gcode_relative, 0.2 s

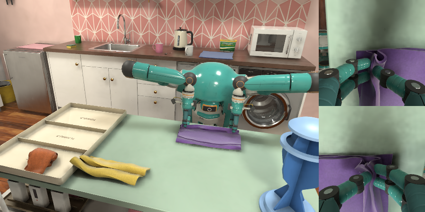R 378 -100 831, 13 0 -99, -99 -5 -13, 1, tips 0 -8 143, 12 11 146, -12 9 145. L 364 139 831, 13 0 -99, 99 5 13, 1, tips 0 8 143, 12 -10 145, -12 -9 145. Base. Camera 1436 46 1408, -88 -24 -41, -27 96 1

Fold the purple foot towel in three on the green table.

T1 G91 G1 X-0.6 Y0.4 Z-2.5 A0.0 B-0.2 C0.0 S0.0
T2 G91 G1 X-0.8 Y-0.1 Z-1.8 A0.2 B-0.1 C0.0 S0.0
